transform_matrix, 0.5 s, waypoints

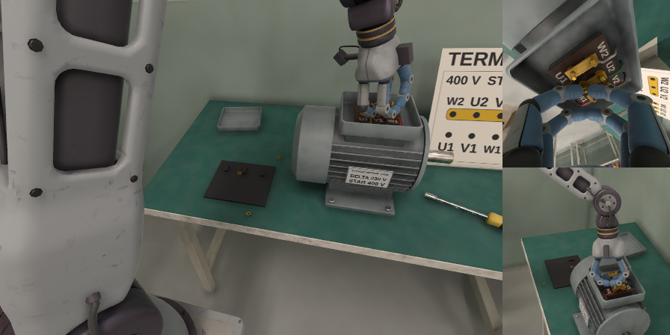R 797 -343 232, 3 -36 -93, 86 -47 21, 5, tips 19 -11 131, 18 10 131, -18 7 130, -18 -6 130. Base. Camera 275 -214 535, 70 23 -68, 25 -96 -7
matrix: 0.515 0.857 0.027 0.797 0.805 -0.472 -0.360 -0.343 -0.295 0.207 -0.933 0.232; gripper: 0.005; thumb: 0.019 -0.011 0.131; index: 0.018 0.010 0.131; middle: -0.018 0.007 0.130; ring: -0.018 -0.006 0.130
base: 0.000 0.000 0.000

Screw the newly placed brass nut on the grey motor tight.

matrix: 0.771 0.628 -0.107 0.793 0.564 -0.751 -0.345 -0.339 -0.297 0.206 -0.932 0.232; gripper: 0.000; thumb: 0.019 -0.009 0.129; index: 0.018 0.003 0.127; middle: -0.018 0.004 0.128; ring: -0.018 -0.003 0.128
